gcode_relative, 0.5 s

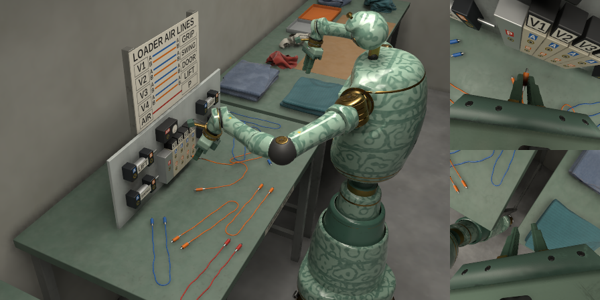R 399 -336 225, 15 15 -98, 71 -71 0, 26. L 567 425 150, 45 5 -89, 13 -99 1, 10. Base. Camera -201 1751 1234, 36 -74 -57, -89 -45 1

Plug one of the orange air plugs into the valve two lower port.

T2 G91 G1 X33.6 Y2.5 Z-17.6 A-0.1 B0.0 C-6.1 S6.2
